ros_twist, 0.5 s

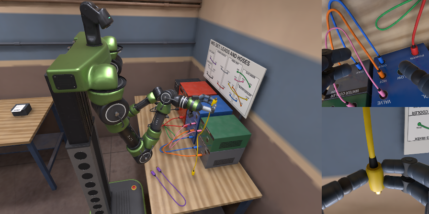R 578 -174 610, 100 0 -7, 0 100 0, 15, tips 0 -16 128, 12 15 130, -12 16 130. L 461 225 259, 24 -14 -96, 50 87 0, 60, tips 0 39 137, 12 -38 138, -12 -38 138. Base. Camera 145 -805 1061, 20 80 -56, 98 -21 4

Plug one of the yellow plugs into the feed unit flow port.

right_twist: {linear: {x: 0.000, y: 0.000, z: 0.000}, angular: {x: 0.00, y: 0.00, z: 0.00}}
right_gripper: {position: 0.000}
right_thumb: {thumb_x: 0.000, thumb_y: 0.000, thumb_z: 0.000}
right_index: {index_x: 0.000, index_y: 0.000, index_z: 0.000}
right_middle: {middle_x: 0.000, middle_y: 0.000, middle_z: 0.000}
left_twist: {linear: {x: 0.000, y: 0.000, z: 0.000}, angular: {x: 0.00, y: 0.00, z: 0.00}}
left_gripper: {position: 0.060}
left_thumb: {thumb_x: 0.000, thumb_y: 0.000, thumb_z: 0.000}
left_index: {index_x: 0.000, index_y: 0.000, index_z: 0.000}
left_middle: {middle_x: 0.000, middle_y: 0.000, middle_z: 0.000}
cmd_vel: {linear: {x: 0.000, y: 0.000}, angular: {z: 0.000}}
